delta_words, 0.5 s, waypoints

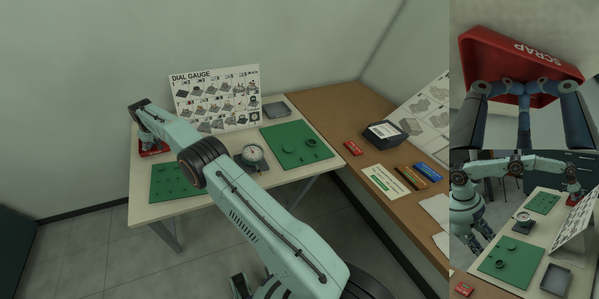R -343 631 569, -22 94 25, -96 -17 -22, 3, tips 0 -8 133, 9 5 133, -8 5 133. Base. Head -17 50. Camera 649, 0 77 64, 100 0 0

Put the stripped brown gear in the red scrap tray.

R down 1 open 6t500496500i503502500m497502500 B500500500 E500499
